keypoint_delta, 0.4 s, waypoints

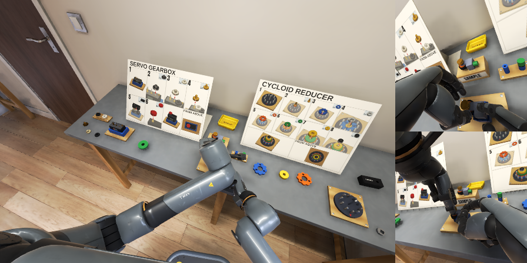R 68 632 288, -76 57 31, 35 -3 94, 0, tips 35 77 94, 30 110 120, 6 40 65, -13 38 59. L 52 606 369, 0 100 0, 12 0 -99, 31, tips 17 -23 123, 26 -70 125, 6 -71 124, -13 -40 66. Base. Camera 671, 0 77 64, 100 0 0

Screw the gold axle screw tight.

R501506501499501496499503496t500500500i500494502m500500500r500500500 L500506501498501514502501484t500493500i499509500m500509500r500500500 B500500500
